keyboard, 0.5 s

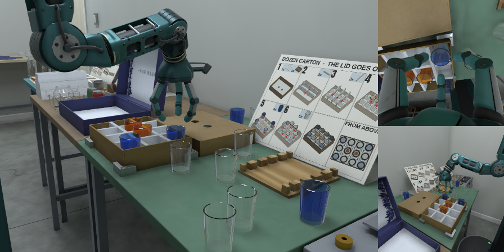R -35 239 928, 0 100 0, -13 0 -99, 58, tips 0 -37 152, 32 19 152, -33 19 152. Base. Camera 363, 0 28 96, 100 0 0

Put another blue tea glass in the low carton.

> d10 r2 s12 e2 z13 thumb 0 -8 0 index 7 4 0 middle -7 3 0
